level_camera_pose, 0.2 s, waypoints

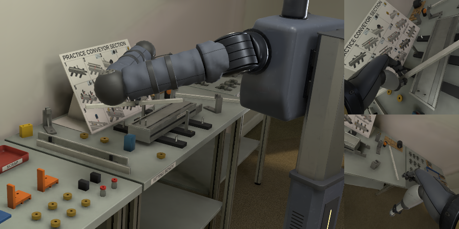R 437 461 1984, 0 100 0, -69 0 73, 96, tips 15 -12 123, 21 106 124, 4 106 125, -13 107 122, -28 104 102. L -88 547 1667, 0 100 0, 38 -1 -93, 8, tips 15 -34 124, 24 -56 125, 7 -57 125, -10 -43 56, -22 -42 51. Base. Camera 684, 2 33 94, 100 -7 0
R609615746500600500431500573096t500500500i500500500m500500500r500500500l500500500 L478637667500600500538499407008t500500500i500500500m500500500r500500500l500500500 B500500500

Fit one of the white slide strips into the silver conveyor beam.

R609615746500600500431500572096 L484637676500600500562501421000t501491498i499504499m500505498
